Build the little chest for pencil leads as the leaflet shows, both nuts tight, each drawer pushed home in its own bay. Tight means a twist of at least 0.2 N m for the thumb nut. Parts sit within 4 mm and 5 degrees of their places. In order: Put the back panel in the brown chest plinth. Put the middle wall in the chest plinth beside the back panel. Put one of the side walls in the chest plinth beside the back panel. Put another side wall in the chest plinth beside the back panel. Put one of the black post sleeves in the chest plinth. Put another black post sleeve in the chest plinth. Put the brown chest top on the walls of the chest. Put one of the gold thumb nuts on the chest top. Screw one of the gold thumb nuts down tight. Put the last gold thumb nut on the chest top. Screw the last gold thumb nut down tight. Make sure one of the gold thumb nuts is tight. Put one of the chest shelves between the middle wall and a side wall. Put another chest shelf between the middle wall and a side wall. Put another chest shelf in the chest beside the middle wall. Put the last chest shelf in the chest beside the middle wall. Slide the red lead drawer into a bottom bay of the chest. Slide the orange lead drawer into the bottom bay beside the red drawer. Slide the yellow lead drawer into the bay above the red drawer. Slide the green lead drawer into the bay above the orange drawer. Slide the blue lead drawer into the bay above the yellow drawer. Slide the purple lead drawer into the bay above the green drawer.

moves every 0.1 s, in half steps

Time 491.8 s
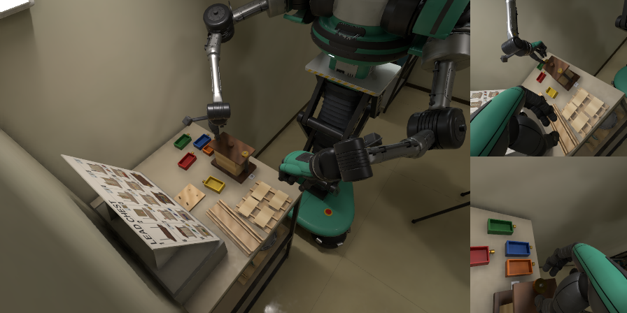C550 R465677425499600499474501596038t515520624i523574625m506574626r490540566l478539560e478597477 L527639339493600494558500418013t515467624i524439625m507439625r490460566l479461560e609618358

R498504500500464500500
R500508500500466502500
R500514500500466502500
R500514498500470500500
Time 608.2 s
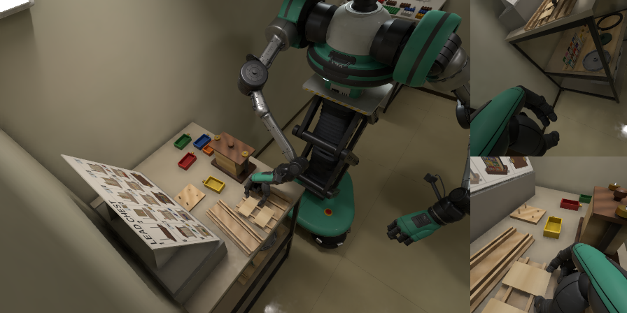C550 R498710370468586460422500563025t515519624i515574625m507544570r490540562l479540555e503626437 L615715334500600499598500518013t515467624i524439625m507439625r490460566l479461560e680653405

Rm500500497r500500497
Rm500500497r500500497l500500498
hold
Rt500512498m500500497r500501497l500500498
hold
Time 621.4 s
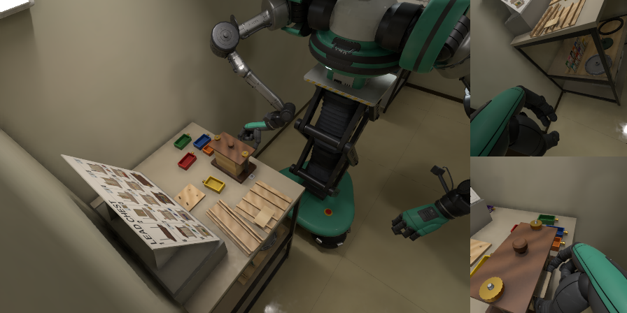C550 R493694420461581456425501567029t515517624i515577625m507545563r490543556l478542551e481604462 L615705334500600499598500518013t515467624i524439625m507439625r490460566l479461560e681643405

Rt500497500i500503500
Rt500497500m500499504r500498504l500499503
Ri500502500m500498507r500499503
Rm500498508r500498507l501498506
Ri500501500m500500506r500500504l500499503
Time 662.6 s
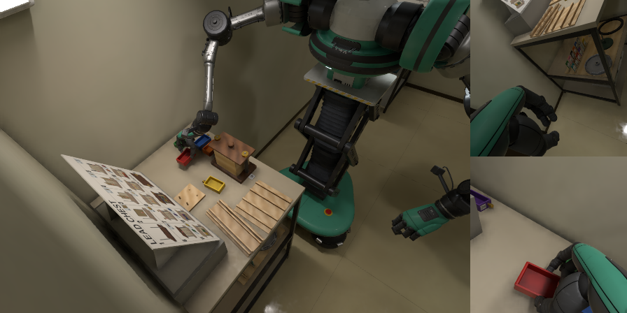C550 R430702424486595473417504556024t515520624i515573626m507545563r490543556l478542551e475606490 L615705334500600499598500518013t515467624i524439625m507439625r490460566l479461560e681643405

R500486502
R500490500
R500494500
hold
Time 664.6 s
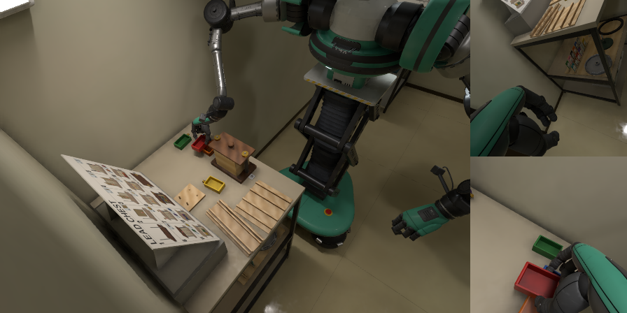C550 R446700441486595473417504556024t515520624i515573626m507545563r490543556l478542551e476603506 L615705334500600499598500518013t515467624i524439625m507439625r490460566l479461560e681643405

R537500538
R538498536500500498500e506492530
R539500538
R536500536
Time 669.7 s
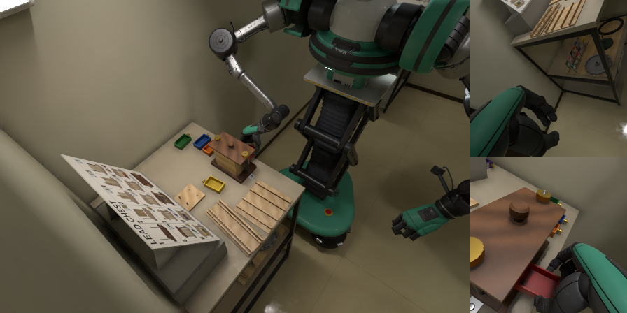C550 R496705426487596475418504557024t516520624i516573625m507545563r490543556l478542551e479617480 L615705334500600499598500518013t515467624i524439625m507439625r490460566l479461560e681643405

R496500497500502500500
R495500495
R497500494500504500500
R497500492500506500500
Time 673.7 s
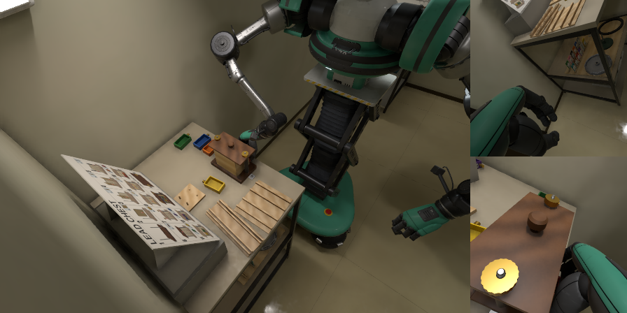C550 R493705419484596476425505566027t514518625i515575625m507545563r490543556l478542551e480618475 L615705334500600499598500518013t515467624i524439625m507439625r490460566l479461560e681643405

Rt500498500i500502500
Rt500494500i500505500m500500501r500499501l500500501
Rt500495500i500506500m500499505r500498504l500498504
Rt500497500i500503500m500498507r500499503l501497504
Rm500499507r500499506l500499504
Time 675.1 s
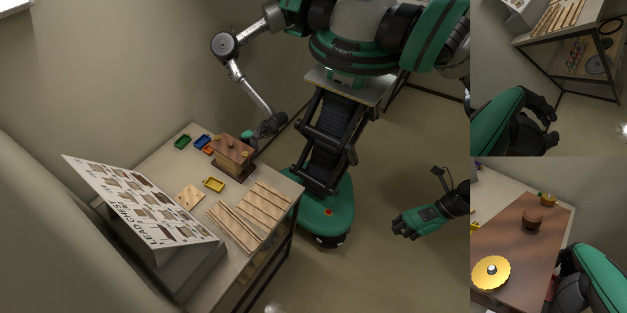C550 R494705421482595474425504566033t515513625i515580625m506543574r490540566l478539559e480619476 L615705334500600499598500518013t515467624i524439625m507439625r490460566l479461560e681643405

R518500520493500509500
R521502522491500509500
R521504524491500511500
R519502524493500511500
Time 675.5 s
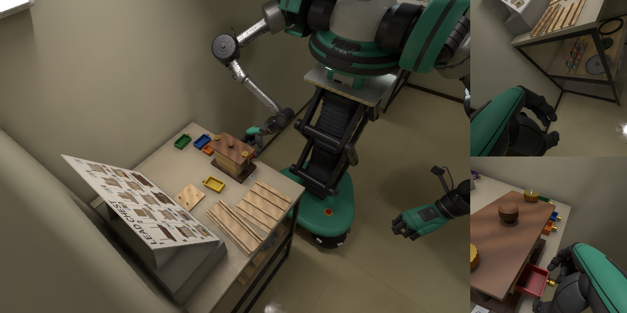C550 R498705426475592468425502566033t515513625i515580625m506543574r490540566l478540559e481621477 L615705334500600499598500518013t515467624i524439625m507439625r490460566l479461560e681643405

R517502526493500509500
R513504525493500507500
R509504521495500507500
R506502515
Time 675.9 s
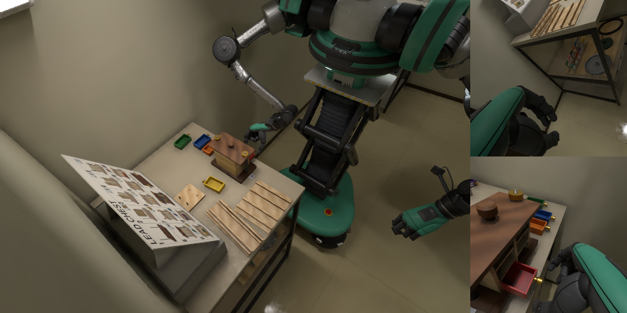C550 R500706430470589465425501566033t515513625i515580625m506543574r490540566l478540559e481623478 L615705334500600499598500518013t515467624i524439625m507439625r490460566l479461560e681643405

R503502510498500502500
R501502506
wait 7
Rt500501500i500498501
Rt500505500i500495501
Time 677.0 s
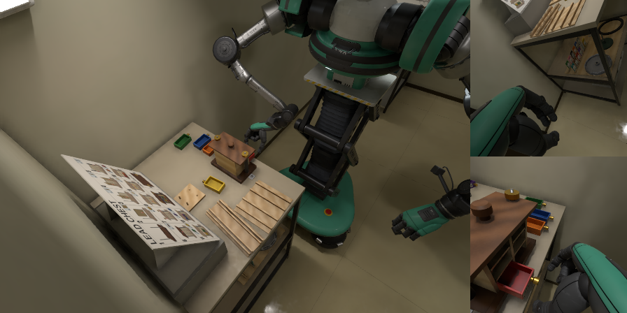C550 R500706431470588464425501566033t515513625i515580625m506543574r490540566l478540559e481623479 L615705334500600499598500518013t515467624i524439625m507439625r490460566l479461560e681643405

Ri500495500
Rt500505500i500494500
Rt500504500i500493500
Rt500504500i500494500
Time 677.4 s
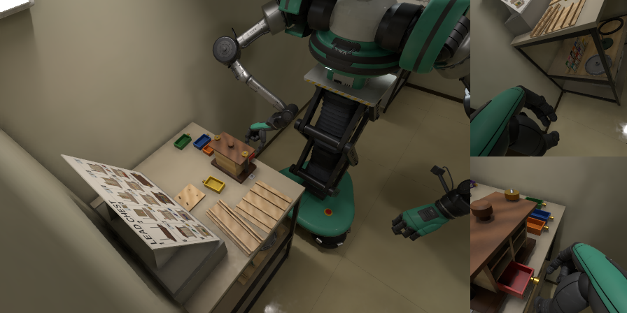C550 R500706431470588464425501566024t515519625i515573626m507543574r490540566l478540559e481623479 L615705334500600499598500518013t515467624i524439625m507439625r490460566l479461560e681643405

Rt500505500i500493500
Rt500505500i501493500
Rt500505500i501493500
Rt500505500i501493500
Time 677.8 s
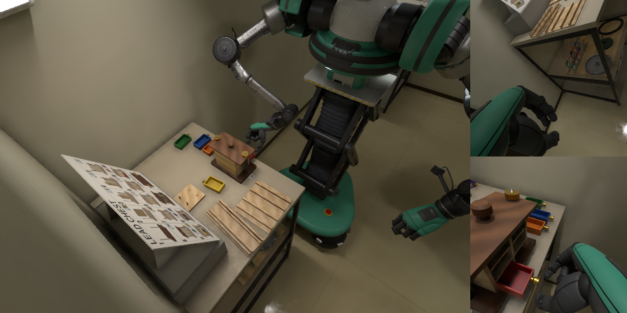C550 R500706431470588464425501566014t515524625i516565626m507543574r490540566l478540559e481623479 L615705334500600499598500518013t515467624i524439625m507439625r490460566l479461560e681643405

Rt499506500i500493500
Rt499506500i500493500
Rt500506500
Rt500506499
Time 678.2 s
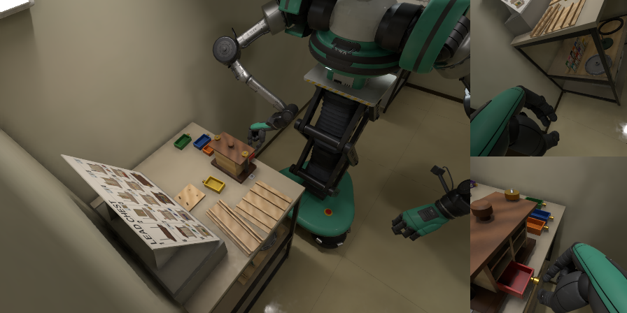C550 R500706431470588464425501566005t515530625i516557626m507543574r490540566l478540559e481623479 L615705334500600499598500518013t515467624i524439625m507439625r490460566l479461560e681643405

Rt500506499
Rt500503499i500497499
Rt500500501i500500499
Rt500502501i500501500
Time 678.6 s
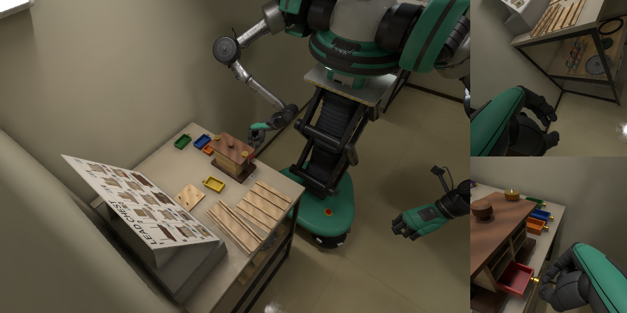C550 R500706431470588464425501566000t515536624i516554625m507543574r490540566l478540559e481623479 L615705334500600499598500518013t515467624i524439625m507439625r490460566l479461560e681643405

R498502500t500502500
hold
hold
R500498498
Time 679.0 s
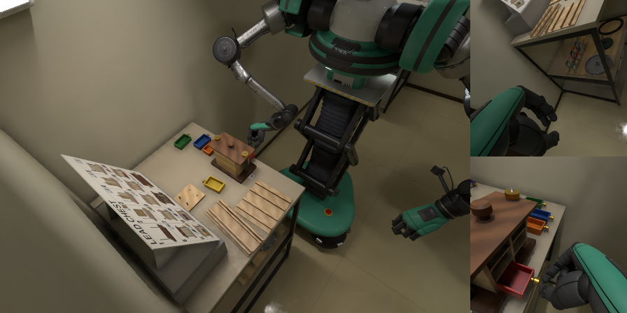C550 R500706431470588464425501566000t515538624i516556626m507543574r490540566l478540559e481623479 L615705334500600499598500518013t515467624i524439625m507439625r490460566l479461560e681643405

R498498496
R493500493
R491500489
R488500487
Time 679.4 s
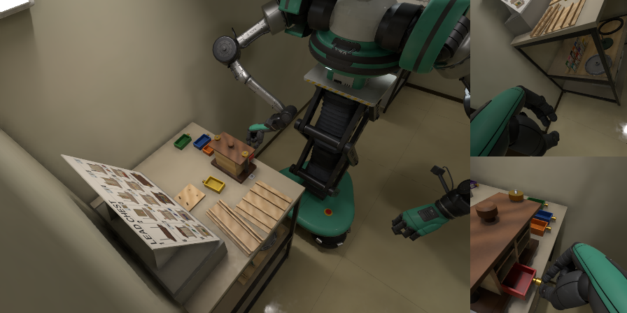C550 R499706429470588464425501566000t515538624i516556626m507543574r490540566l478540559e481623479 L615705334500600499598500518013t515467624i524439625m507439625r490460566l479461560e681643405

R488500487
R488498487
R488498487
R488500487
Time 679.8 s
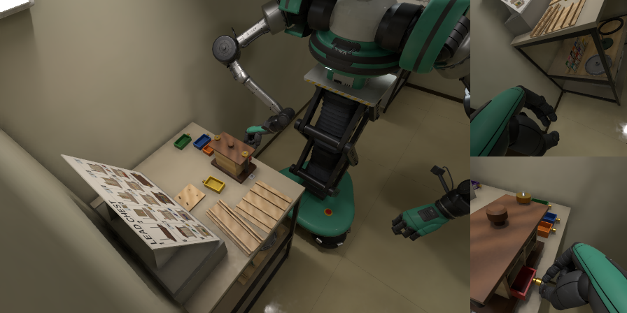C550 R496706427470588464425501566000t515538624i516556626m507543574r490540566l478540559e481622478 L615705334500600499598500518013t515467624i524439625m507439625r490460566l479461560e681643405

R488500487
R488498487
R488498487
R490500487
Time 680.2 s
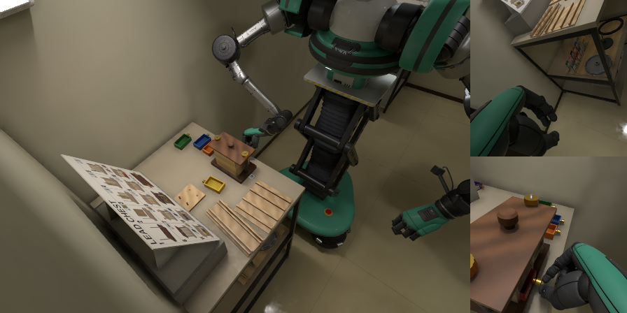C550 R493706424470588464425501566000t515538624i516556626m507543574r490540566l478540559e481622477 L615705334500600499598500518013t515467624i524439625m507439625r490460566l479461560e681643405

R493500491
R495500493
R495500495
hold
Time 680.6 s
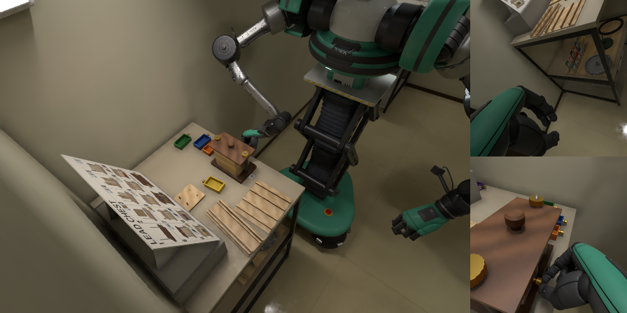C550 R492706422470588464425501566000t515538624i516556626m507543574r490540566l478540559e481621476 L615705334500600499598500518013t515467624i524439625m507439625r490460566l479461560e681643405

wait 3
Ri500499499
hold
hold
R498500498
hold
R498500496t501505499i501496499m500500499r500500499l500500499
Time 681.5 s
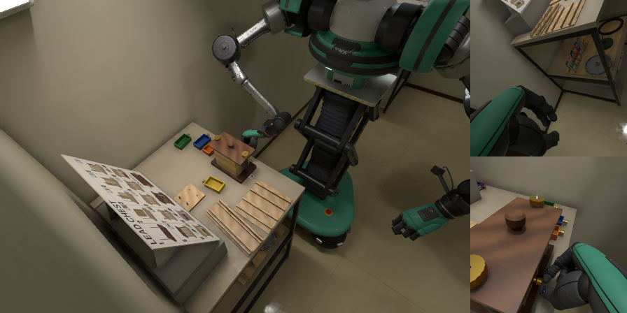C550 R492707422470588464425501566000t515538624i516556625m507543574r490540566l478540559e481621476 L615705334500600499598500518013t515467624i524439625m507439625r490460566l479461560e681643405

Rm500500497r500500497l500500497
Ri501495499
Rt501505498i501495498m500500497r500500497
Rm500500497r500500497l501501498
Rt501502499i500497499m500500497l501501498
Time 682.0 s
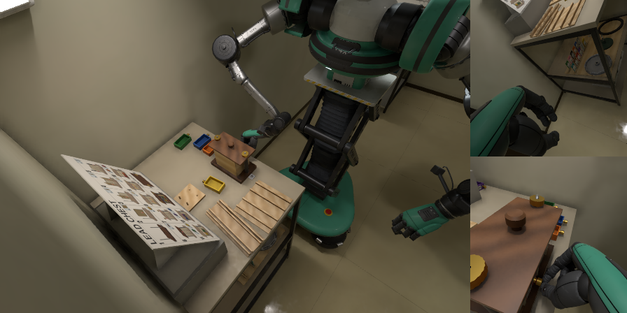C550 R492707422470588464425501566000t514542623i517555625m507543570r490540561l479540556e481621476 L615705334500600499598500518013t515467624i524439625m507439625r490460566l479461560e681643405

Rt501503499i500495498m500500497r500501498l501501498
R500498496t502507498i502491497m500500497r500501498l500500498
Rm500500497r500501497l500500498
Rm500500497l500500498
Ri501492497m500500497r500501498l500501498
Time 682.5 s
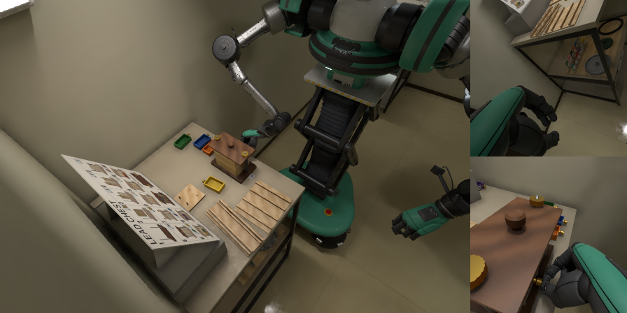C550 R492707422470588464425501566000t515543623i517555625m507544566r490541558l479541553e481621476 L615705334500600499598500518013t515467624i524439625m507439625r490460566l479461560e681643405

R500498498t501503499i500493498m500501498r500501498
R505496507t501502499i500494498m500501498l500501499
R511494521i501495498m500501499r499501499
R513494527t501495502i500502501m500499509r500499508l501498507
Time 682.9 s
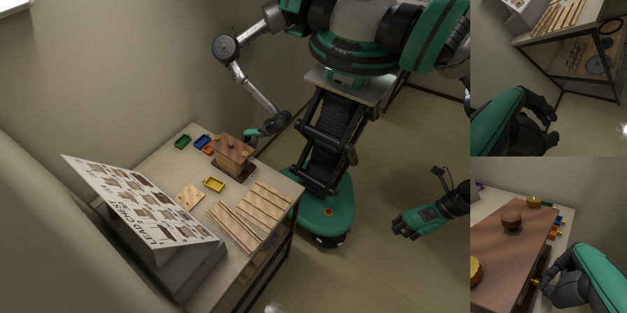C550 R493706424470588464425501566000t515542623i517553624m507545563r490542556l478542551e481621477 L615705334500600499598500518013t515467624i524439625m507439625r490460566l479461560e681643405

R511496525m500499507r500498507l501498505
R506498517r500499505l500499504
Rt500499500m499500505r500500502l500500502
Rr500500502
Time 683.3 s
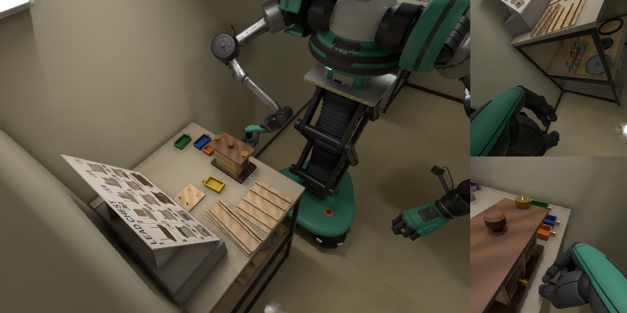C550 R494705428470588464425501566000t515538625i516556626m506543571r490540563l479540557e480621479 L615705334500600499598500518013t515467624i524439625m507439625r490460566l479461560e681643405

Rl500500502
R500498500t500498500i500502500r500500502
R493498507t500492500i499507500l500499501
R484496516t500487500i499513500
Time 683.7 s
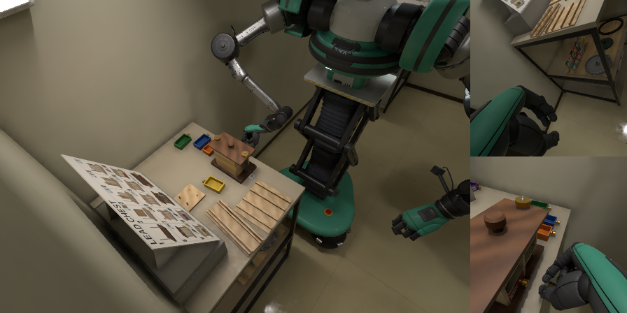C550 R494705428470588464425501566000t515536624i516558626m506543575r490540566l479540559e480621480 L615705334500600499598500518013t515467624i524439625m507439625r490460566l479461560e681643405

R471494528t500484500i499517500
R460492537500500502500t500482500i499518500
R457490543i499513500
R455488546t500492500
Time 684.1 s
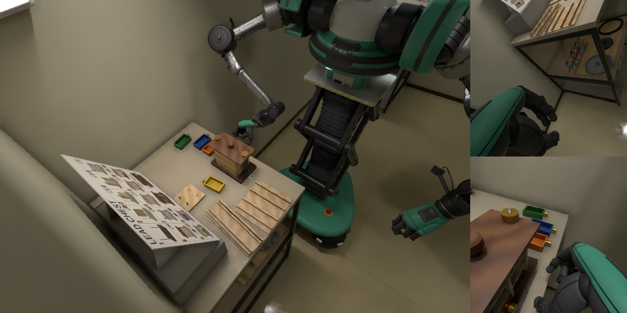C550 R486704436469588464425500566029t515516624i515578626m506543575r490540566l479539559e477616489 L615705334500600499598500518013t515467624i524439625m507439625r490460566l479461560e681643405

R455488546e490466554
R455490544
R454490540
R454492536500500502500
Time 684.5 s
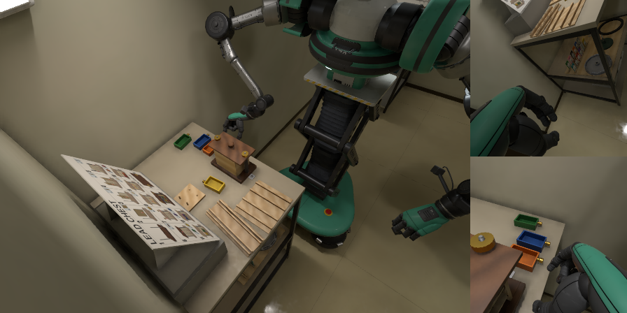C550 R476701445469588464425501566034t515513624i515580626m506543575r490540566l479539559e476610501 L615705334500600499598500518013t515467624i524439625m507439625r490460566l479461560e681643405

R455494526
R453498510
R453506492
R451510476
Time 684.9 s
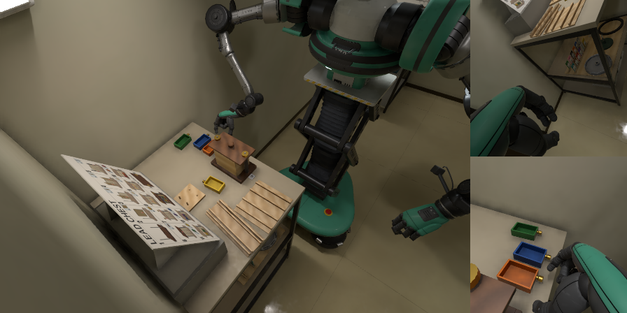C550 R466701448469588464425500566034t515513624i515580626m506543575r490540566l479539559e476607507 L615705334500600499598500518013t515467624i524439625m507439625r490460566l479461560e681643405

R456512471
R464512472
R477512479
R486512486
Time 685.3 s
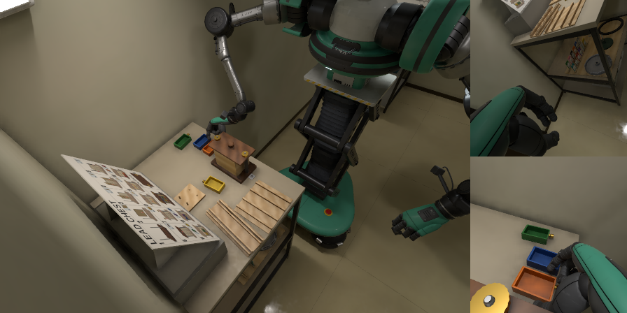C550 R459704442469588464425500566034t515513624i515580626m506543575r490540566l479539559e476608502 L615705334500600499598500518013t515467624i524439625m507439625r490460566l479461560e681643405

R493508493
hold
hold
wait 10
R500502502
